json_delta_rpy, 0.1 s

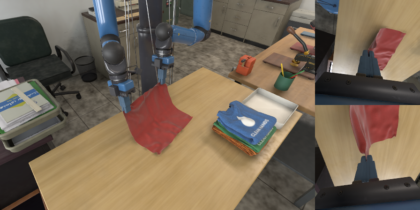R 487 -103 156, 22 12 -97, 59 77 23, 2. L 292 49 154, 25 -3 -97, 60 79 13, 2. Base. Camera 1023 4 650, -75 3 -66, 3 100 0

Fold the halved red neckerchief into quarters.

{"right": {"position": {"x": -3.7, "y": -4.0, "z": -4.1}, "rotation": {"roll": -0.4, "pitch": 0.4, "yaw": 0.0}, "grip": 0.00}, "left": {"position": {"x": -3.2, "y": -4.2, "z": -4.4}, "rotation": {"roll": 0.2, "pitch": 0.4, "yaw": 0.0}}}
